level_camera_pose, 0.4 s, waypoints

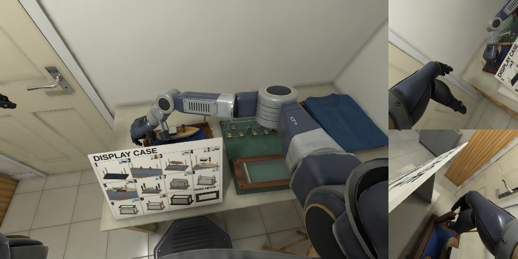R -191 596 330, -3 100 -1, -98 -4 -18, 16, tips 15 25 125, 15 69 126, 7 44 70, -10 40 65, -22 41 58. L -452 310 214, 8 98 19, -36 21 -91, 96, tips 15 12 123, 21 -106 124, 4 -106 125, -13 -107 122, -28 -104 102. Base. Head -9 56. Camera 1542, 0 83 55, 100 0 0
R452649332497600499402496482016t500500500i500500500m500500500r500500500l500500500 L387578303508598519464521409096t500500500i500500500m500500500r500500500l500500500 B500500500 E500500

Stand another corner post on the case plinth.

R456639334496600499402496483016m500500503l501499502
